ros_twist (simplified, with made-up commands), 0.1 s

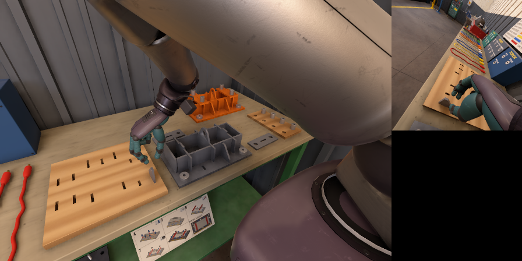R 448 192 89, -5 0 -100, 11 99 0, 17, tips 15 31 124, 24 63 125, 7 63 125, -10 40 66, -22 38 59. Base. Camera 60 273 434, 71 -42 -56, -50 -87 1

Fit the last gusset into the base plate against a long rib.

twist: {linear: {x: 0.001, y: 0.006, z: -0.002}, angular: {x: -0.01, y: 0.00, z: 0.08}}
gripper: {position: 0.018}
thumb: {thumb_x: 0.000, thumb_y: 0.000, thumb_z: 0.000}
index: {index_x: 0.000, index_y: 0.000, index_z: 0.000}
middle: {middle_x: 0.000, middle_y: 0.000, middle_z: 0.000}
ring: {ring_x: 0.000, ring_y: 0.000, ring_z: 0.000}
little: {little_x: 0.000, little_y: 0.000, little_z: 0.000}
cmd_vel: {linear: {x: 0.000, y: 0.000}, angular: {z: 0.00}}
